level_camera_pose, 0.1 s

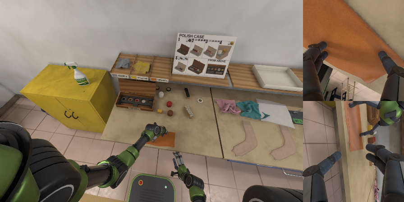R 171 949 194, -26 41 87, 7 -90 44, 53, tips 0 -35 145, 12 34 147, -12 34 146. L 68 991 361, 0 100 0, 89 0 45, 111, tips 0 65 146, 12 -64 147, -12 -64 147. Base. Camera 1811, 0 80 60, 100 0 0
R543737298474541587507410544053t500500500i500500500m500500500 L517748340500600500589500545111t500500500i500500500m500500500 B500500500

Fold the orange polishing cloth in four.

L517749340500600500589500545112
